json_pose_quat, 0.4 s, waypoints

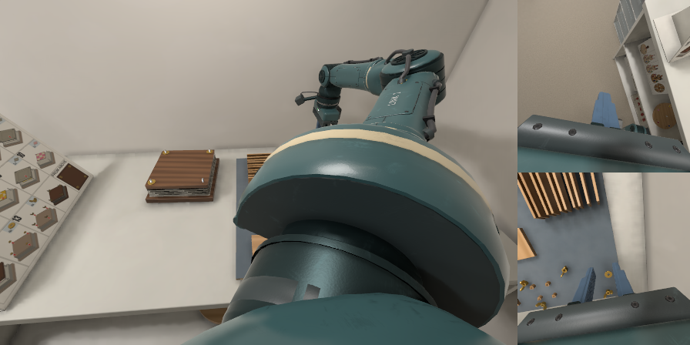R 168 -774 100, 0 0 -100, 50 -86 0, 32. L 428 251 203, 37 -1 -93, -1 -100 1, 0. Base. Head -64 40. Camera 66 -77 515, 33 -69 -64, -90 -43 0
{"right": {"position": [0.168, -0.774, 0.100], "rotation": [0.002, -0.966, -0.260, 0.000], "gripper": 0.032}, "left": {"position": [0.428, 0.251, 0.203], "rotation": [0.003, 0.982, -0.002, 0.191], "gripper": 0.000}, "base": [0.000, 0.000, 0.000], "head": [-1.122, 0.699]}

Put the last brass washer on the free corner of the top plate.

{"right": {"position": [0.116, -0.804, 0.074], "rotation": [0.001, -0.966, -0.260, 0.001]}}
